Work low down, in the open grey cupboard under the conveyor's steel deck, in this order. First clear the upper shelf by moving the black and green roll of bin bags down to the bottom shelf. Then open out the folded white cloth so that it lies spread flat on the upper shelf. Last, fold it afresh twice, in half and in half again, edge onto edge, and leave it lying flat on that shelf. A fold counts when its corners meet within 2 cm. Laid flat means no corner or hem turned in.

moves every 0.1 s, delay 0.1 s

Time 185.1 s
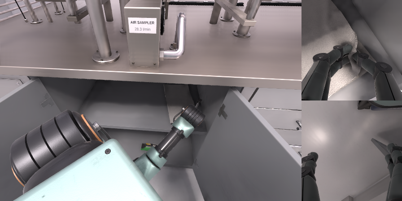C544 R593666230500600500435500576126t500425646i512574647m488574647e535632182 L555645376527572564584514448000t500508646i512494647m488492647e483630290 E550544

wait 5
L499498500499500499500
L497494501497500495500
L496490502495500490500
L494488503493500488500
L494487503493500487500
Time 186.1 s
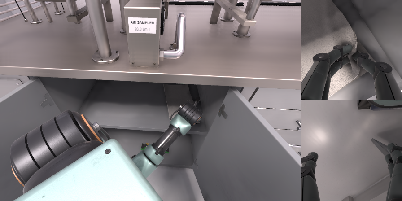C544 R593666230500600500435500576126t500425646i512574647m488574647e535632182 L554643376533573560585504448000t500508646i512494647m488493647e477630296 E550544

L494487502493500487500
L495488502493500488500
L496491501495501492500i500519490
hold
L500498500500500499500
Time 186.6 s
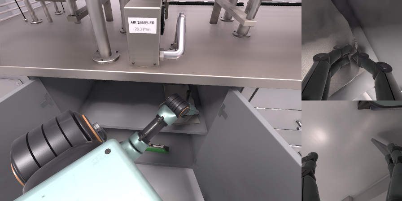C544 R593666230500600500435500576126t500425646i512574647m488574647e535632181 L553638377546571552584483448000t500508646i512494647m488493647e467628304 E550544

L500499500
hold
hold
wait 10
L499498499t500477487i500517491m500518491
Lt500490493i500505496m500506496
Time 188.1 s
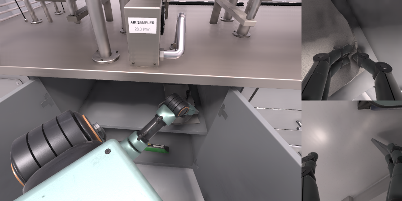C544 R593666230500600500435500576126t500425646i512574647m488574647e535632181 L552638377547571552584483448000t500508646i512494647m488493647e466628304 E550544

L498497500t500511498i500486499m500487499
Lt500520499i500482499m500482499
L498497500t500525500i500477500m500477500
Lt500517501i500482501
L498497500t500507501i500490501m500491501
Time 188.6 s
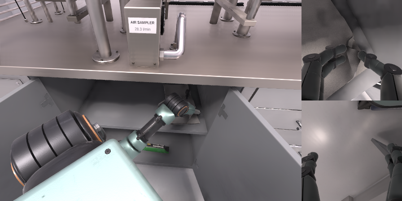C544 R593666230500600500435500576126t500425646i512574647m488574647e535632181 L552637377547571552584483448036t500529645i512476646m488475646e465628305 E550544

Lt500501500
L498498500
L497496500501500500500
L494489503504497503500m500501500
L490482508506494505500
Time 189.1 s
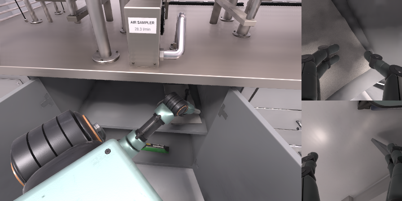C544 R593666230500600500435500576126t500425646i512574647m488574647e535632181 L551636377547571553584483448046t500532645i512469647m488469647e464628306 E550544

L485480514507491506500
L481483519507488506500
L478485523507485505500
L478487524507484504500
L485491516505490503500
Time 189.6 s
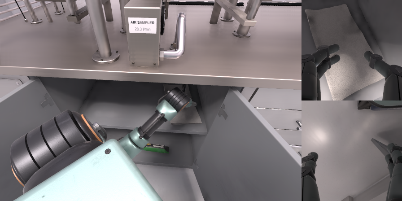C544 R593666230500600500435500576126t500425646i512574647m488574647e535632181 L541627387527567569594497465046t500532645i512469647m488469647e468627308 E550544

hold
L499498500500499500500
hold
L500499500
L500500499500501500500
